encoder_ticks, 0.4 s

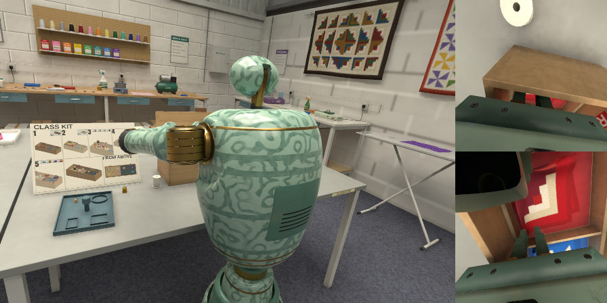R joints 88 10 -89 68 111 -99 3, 563 -28 858, 0 5 -100, 100 -7 0, 16. L joints 86 19 -84 73 112 -95 -12, 569 68 859, -1 -17 -99, 100 -6 0, 17. Torso joints 280. Base. Camera -530 526 1368, 78 -54 -31, -54 -83 10
3051,2162,1041,2824,3314,917,2081,16,3021,2267,1090,2879,3322,962,1911,17,280,0,0,2048

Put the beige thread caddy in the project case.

3076,2161,1052,2816,3341,893,2077,44,3048,2265,1097,2874,3352,935,1919,43,280,0,0,2048
